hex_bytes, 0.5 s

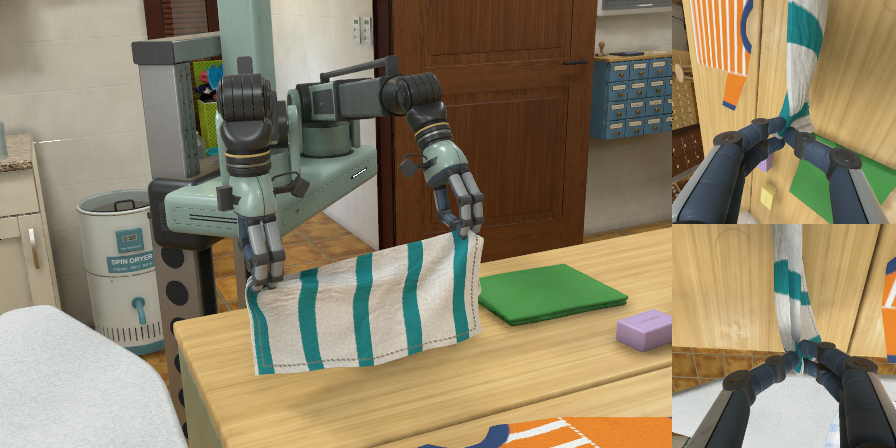R -125 371 964, 0 100 0, 47 0 -89, 0, tips 0 7 141, 12 24 146, -12 24 146. L 192 373 1132, 24 84 -49, -39 55 74, 0, tips 0 7 143, 12 -6 145, -12 -6 145. Camera 1404, -1 30 95, 100 4 0

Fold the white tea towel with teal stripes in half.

82D4FC7A0800800800FFF800800800800800800800800800800B5A72C47480B807FFF800800800800800800800800800
